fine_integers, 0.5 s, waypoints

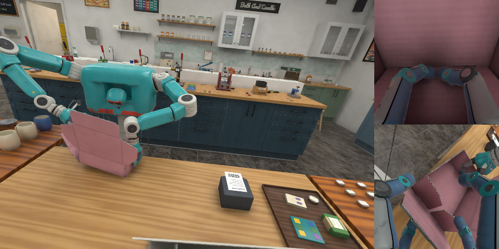R 328 -86 959, -6 82 -57, 100 7 0, 79, tips 0 -46 123, 46 0 123, 0 46 123, -45 0 123. L 432 191 829, 0 -1 -100, -85 -52 0, 10, tips 0 11 121, 12 0 123, 0 -13 123, -12 0 123. Base. Camera 1126 427 1387, -91 2 -41, -2 100 9
32751,-8572,95906,-15742,-16914,-8211,7904,0,-4641,12319,4587,0,12329,0,4603,12302,-4528,0,12329,43170,19091,82925,27356,-15372,83,1004,0,1093,12133,1164,0,12266,0,-1251,12267,-1208,0,12260,0,0,0

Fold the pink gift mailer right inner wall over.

32407,-12255,94344,-15928,-16941,-8144,7927,0,-4659,12318,4622,0,12330,0,4675,12340,-4427,0,12331,43096,19133,82649,27373,-15422,-28,30,0,-642,10984,-1837,-200,10065,200,1749,9969,1682,-200,10163,2,1,-4
